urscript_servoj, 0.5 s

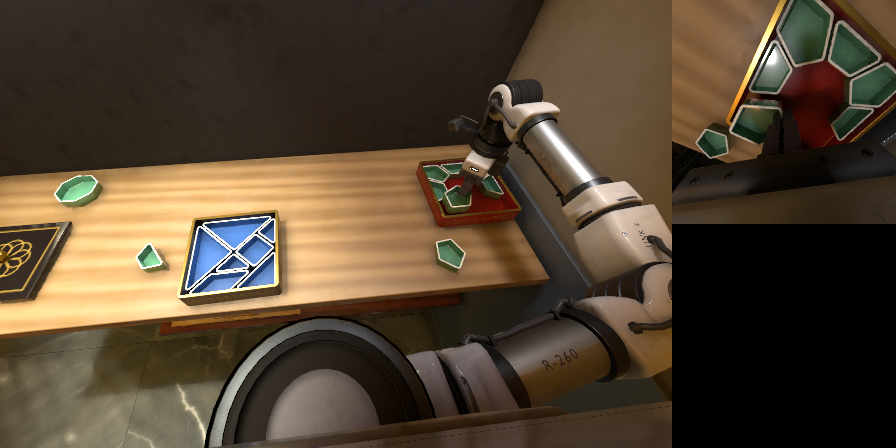R joints 85 90 -85 90 -89 95 -42, 663 -362 68, 0 0 -100, 72 -69 0, 2. Torso joints 613. Base. Head -6 54. Camera 243 -8 555, 59 -6 -81, -10 -99 0
servoj([1.4909, 1.5793, -1.4828, 1.5705, -1.5594, 1.6621, -0.7247])
rq_move(249)
set_torso([0.613])
set_base([0.000, 0.000, 0.0000])
set_head([-0.1040, 0.9419])

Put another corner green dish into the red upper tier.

servoj([1.4919, 1.5632, -1.4999, 1.5754, -1.5747, 1.6457, -0.7225])
rq_move(254)
